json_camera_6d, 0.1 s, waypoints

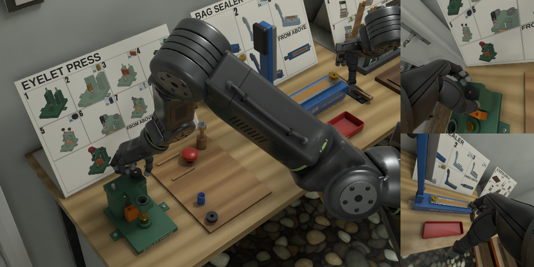R 331 -134 1119, -1 73 68, -5 -68 73, 81, tips 13 -10 103, 18 89 104, 3 89 105, -11 90 102, -24 88 86. L -149 85 1122, -2 73 68, 99 10 -8, 41, tips 12 -13 104, 20 -65 105, 5 -66 106, -8 -34 55, -17 -33 50. Base. Camera 939, 1 -73 -68
{"right": {"position": [0.331, -0.134, 1.119], "rotation": [-0.999, 0.026, -0.046, -0.051, -0.680, 0.732], "gripper": 0.081, "thumb": [0.013, -0.010, 0.103], "index": [0.018, 0.089, 0.104], "middle": [0.003, 0.089, 0.105], "ring": [-0.011, 0.090, 0.102], "little": [-0.024, 0.088, 0.086]}, "left": {"position": [-0.149, 0.085, 1.122], "rotation": [0.126, -0.676, 0.726, 0.992, 0.098, -0.081], "gripper": 0.041, "thumb": [0.012, -0.013, 0.104], "index": [0.020, -0.065, 0.105], "middle": [0.005, -0.066, 0.106], "ring": [-0.008, -0.034, 0.055], "little": [-0.017, -0.033, 0.050]}, "base": [0.000, 0.000, 0.000]}

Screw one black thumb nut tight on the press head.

{"right": {"position": [0.330, -0.134, 1.119], "rotation": [-0.999, 0.025, -0.047, -0.051, -0.681, 0.731], "gripper": 0.081, "thumb": [0.013, -0.010, 0.103], "index": [0.018, 0.089, 0.104], "middle": [0.003, 0.089, 0.105], "ring": [-0.011, 0.090, 0.102], "little": [-0.024, 0.088, 0.086]}, "left": {"position": [-0.148, 0.085, 1.123], "rotation": [-0.123, -0.676, 0.727, 0.992, -0.076, 0.097], "gripper": 0.041, "thumb": [0.012, -0.013, 0.104], "index": [0.020, -0.066, 0.105], "middle": [0.005, -0.066, 0.106], "ring": [-0.008, -0.034, 0.055], "little": [-0.018, -0.033, 0.049]}, "base": [0.000, 0.001, -0.001]}
